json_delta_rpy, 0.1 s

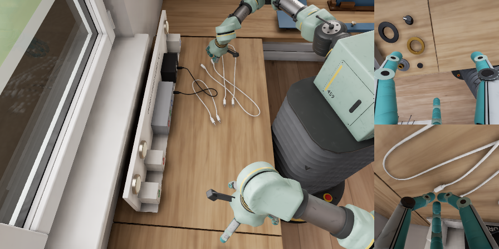R 344 -549 763, 3 -39 -92, 96 26 -8, 9, tips 0 -12 147, 9 5 146, -12 7 146. L 561 242 991, 0 0 -100, 0 -100 0, 142, tips 0 82 147, 71 -41 147, -71 -41 147. Base. Camera 716 338 1690, -11 -50 -86, -96 29 -4

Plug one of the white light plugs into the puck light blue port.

{"right": {"grip": 0.08, "index": {"index_x": -1.5, "index_y": -1.0, "index_z": -1.5}, "middle": {"middle_x": -1.4, "middle_y": 1.7, "middle_z": -0.1}}}
